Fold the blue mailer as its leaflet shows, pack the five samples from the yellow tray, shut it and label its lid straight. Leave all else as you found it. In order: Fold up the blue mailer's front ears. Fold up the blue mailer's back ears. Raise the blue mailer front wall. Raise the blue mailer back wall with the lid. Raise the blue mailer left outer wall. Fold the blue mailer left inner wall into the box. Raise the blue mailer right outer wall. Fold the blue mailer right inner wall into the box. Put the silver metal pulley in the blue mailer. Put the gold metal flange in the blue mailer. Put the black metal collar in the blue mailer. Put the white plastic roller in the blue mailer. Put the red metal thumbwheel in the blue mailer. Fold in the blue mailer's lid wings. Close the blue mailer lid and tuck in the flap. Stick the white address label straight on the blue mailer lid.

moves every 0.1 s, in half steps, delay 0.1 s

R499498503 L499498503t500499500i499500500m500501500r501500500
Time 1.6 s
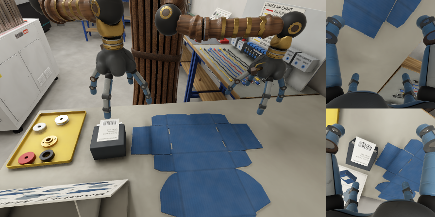C540 R467586369500600500598500482195t500390679i609500679m500609679r391500679e387523436 L609594393500600500402500518196t500610679i610500679m500390679r390500679e509531422

R494496507499496498500t500506500i494500500m500494500r506500500 Lt500494500i494500500m500506500r506500500
R485494512499492496500t500512500i489500500m500489500r511500500 Lt500488500i488500500m500512500r512500500
R469488520496484495500i489500500m500489500r511500500 Lt500489500i488500500m500512500r512500500
R454482530495474493500t500509500i489500500m500489500r511500500 Lt500491500i489500500m500511500r511500500
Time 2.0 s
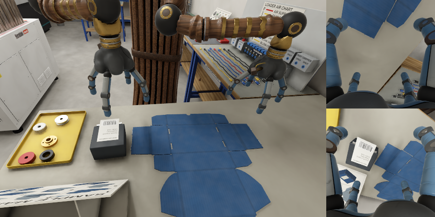C540 R465586371502600499599498487183t500399679i601500679m500601679r399500679e385523438 L609595393500600500402500518182t500601679i601500679m500399679r399500679e509531422

R441478537495466491500t500506500i489500500m500489500r511500500 Lt500494500i489500500m500511500r511500500
R438476540494464489500t500505500i489500500m500489500r511500500 Lt500495500i489500500m500511500r511500500
R436476539494464489500t500505500i489500500m500489500r511500500 Lt500495500i489500500m500511500r511500500
R438476539494464489500t500507500i489500500m500489500r511500500e427480555 Lt500493500i489500500m500511500r511500500
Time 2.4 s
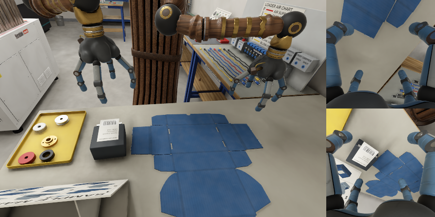C540 R453581378510599495599491513161t500407679i588500679m500588679r412500679e371523449 L609594393500600500402500518161t500592679i588500679m500412679r412500679e509531422

R438476539494464489500t500508500i489500500m500489500r511500500 Lt500492500i489500500m500511500r511500500
R438476539496464489500t500508500i489500500m500489500r511500500 Lt500491500i489500500m500512500r511500500
R439476538496464491500t500508500i489500500m500489500r511500500 Lt500491500i488500500m500512500r512500500
R441478537496466491500t500509500i489500500m500489500r511500500 Lt500491500i488500500m500512500r512500500
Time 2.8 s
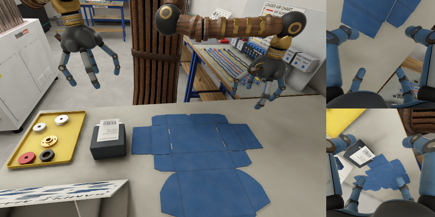C540 R439576386519598494590485540140t500417679i576500679m500576679r424500679e355519463 L608594393500600500402500518138t500583679i575500679m500425679r425500679e509531422

R453482528497472493500t500509500i488500500m500488500r512500500 Lt500491500i488500500m500512500r512500500
R469488520498482494500t500509500i488500500m500488500r512500500 Lt500491500i488500500m500512500r512500500
R485492512499490496500t500509500i488500500m500488500r512500500 Lt500491500i488500500m500512500r512500500
Rt500511500i487500500m500488500r513500500 Lt500489500i488500500m500512500r512500500
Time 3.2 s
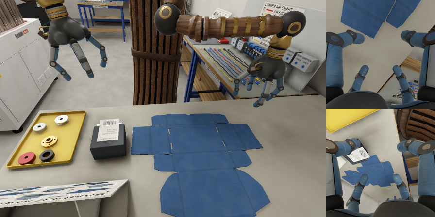C540 R430573392525597495581482556115t500427679i562500679m500562679r438500679e345514473 L608594393500600500402500518113t500572679i561500679m500439679r439500679e509531422

Rt500512500i487500500m500487500r513500500 Lt500488500i487500500m500513500r513500500
Rt500512500i487500500m500487500r513500500 Lt500488500i487500500m500513500r513500500
Rt500513500i487500500m500487500r513500500 Lt500487500i487500500m500513500r513500500
Rt500513500i487500500m500487500r513500500 Lt500487500i487500500m500513500r513500500
